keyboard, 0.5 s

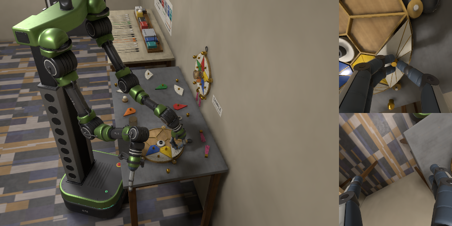R -124 1137 863, 0 100 0, 23 0 97, 126, tips 0 -75 146, 12 74 147, -12 74 147. L 98 1266 1189, 0 100 0, 94 1 -33, 2, tips 0 11 145, 12 -10 146, -12 -6 146. Base. Camera 2110, 2 64 77, 100 -4 0

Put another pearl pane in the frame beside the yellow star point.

L> d1 f1 x2 thumb 0 -2 -1 index 0 2 -1 middle 0 1 -1
